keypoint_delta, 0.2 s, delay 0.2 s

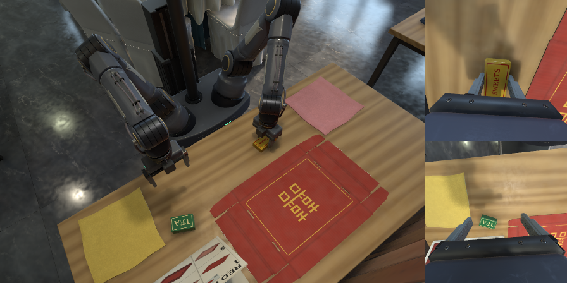R -194 732 370, 0 100 0, 83 0 56, 110. L 145 908 592, 0 100 0, 64 0 -77, 49. Base. Camera 1706, -7 83 55, 100 8 0

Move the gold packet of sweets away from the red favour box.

R521503501500499499500499499 L508479498498499502504499496 B500500500
